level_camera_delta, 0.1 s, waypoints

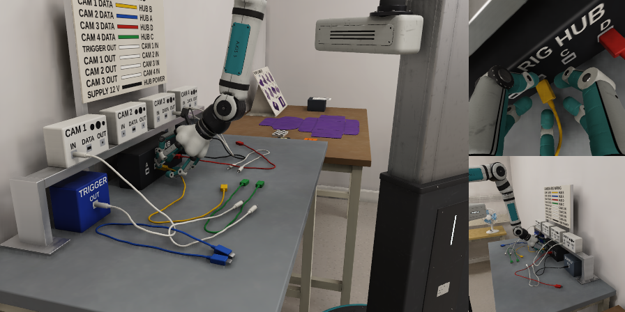R -190 348 1083, -71 67 21, 64 74 -20, 45, tips 0 -30 147, 27 -9 146, 18 25 147, -18 26 147, -27 -9 146. Base. Camera 401, 0 29 96, 100 0 0

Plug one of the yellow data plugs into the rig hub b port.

R502501499500501500496t500501499i499500500m499498499r501498499l499500500 B500500500
